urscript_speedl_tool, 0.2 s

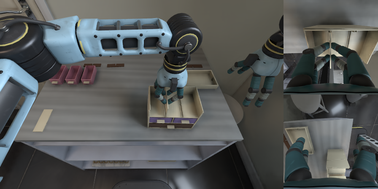R 343 347 299, 0 100 0, -5 0 -100, 112, tips 19 -71 129, 19 71 129, -19 71 129, -19 -71 129. L 85 374 274, 0 100 0, 100 0 -4, 0, tips 18 6 131, 19 -8 131, -19 -7 131, -19 6 131. Base. Head 0 53. Camera 524, 0 80 60, 100 0 0

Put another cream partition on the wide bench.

speedl(in_tool([0.000, 0.000, 0.000, 0.00, 0.00, 0.00]), a=5) # right
rq_move(0) # right
set_thumb([0.000, 0.000, 0.000]) # right
set_index([0.000, 0.000, 0.000]) # right
set_middle([0.000, 0.000, 0.000]) # right
set_ring([0.000, 0.000, 0.000]) # right
speedl(in_tool([0.002, 0.000, -0.018, 0.00, 0.00, 0.00]), a=5) # left
rq_move(255) # left
set_thumb([0.000, 0.000, 0.000]) # left
set_index([0.000, 0.000, 0.000]) # left
set_middle([0.000, 0.000, 0.000]) # left
set_ring([0.000, 0.000, 0.000]) # left
set_base([0.000, 0.000, 0.00])
set_head([0.00, 0.00])
